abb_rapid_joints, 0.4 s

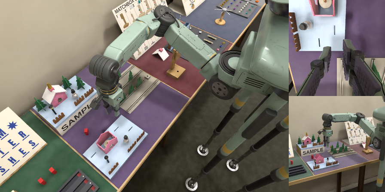R joints 19 109 -79 106 -69 95 11, 593 280 152, 0 1 -100, 98 -20 0, 20. Torso joints 614. Base. Camera 305 590 827, 25 -52 -82, -90 -44 0
MoveAbsJ [19.3,108.9,-78.7,106.0,-68.9,94.6,11.4], vmax, fine, tool0;
g_MoveTo 20.0;
Set_torso [613.5];
Set_base [0.0,0.0,0.0];

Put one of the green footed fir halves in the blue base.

MoveAbsJ [33.0,105.1,-77.5,111.4,-71.4,95.6,2.8], vmax, fine, tool0;
Set_torso [612.7];
Set_base [-0.1,-0.1,0.0];
